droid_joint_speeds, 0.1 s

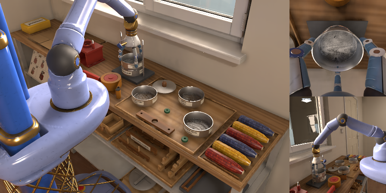R joints -31 56 -17 78 19 48 -52, 583 193 832, 0 0 -100, 49 87 0, 117, tips 0 -68 147, 58 33 148, -57 33 149. Torso joints 555. Base. Camera -382 -800 1591, 59 55 -59, 68 -74 -2

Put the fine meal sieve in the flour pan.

[0.00, 0.00, 0.01, 0.05, 0.00, -0.05, -0.01, 0.28, 0.000, 0.000, 0.000, 0.000, 0.000, 0.000, 0.000, 0.000, 0.000, 0.000, 0.000, 0.000, 0.00]
